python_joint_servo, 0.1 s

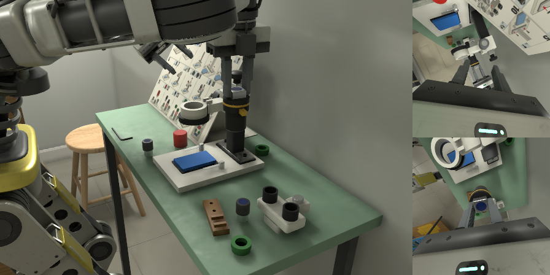R joints 108 52 -99 109 102 -91 -30, 417 -218 238, 0 0 -100, 100 -7 0, 30. L joints 84 64 -98 131 -105 16 -34, 394 47 231, 35 -84 -41, 82 7 57, 50. Torso joints 407. Base. Camera 78 -847 484, 36 82 -44, 92 -40 -1
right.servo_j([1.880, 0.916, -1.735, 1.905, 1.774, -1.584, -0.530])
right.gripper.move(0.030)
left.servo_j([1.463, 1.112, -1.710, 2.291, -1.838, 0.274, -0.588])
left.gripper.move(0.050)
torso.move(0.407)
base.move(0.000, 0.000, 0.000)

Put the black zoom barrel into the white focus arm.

right.servo_j([1.904, 0.899, -1.713, 1.906, 1.805, -1.613, -0.660])
right.gripper.move(0.020)
left.servo_j([1.465, 1.113, -1.710, 2.292, -1.837, 0.275, -0.588])
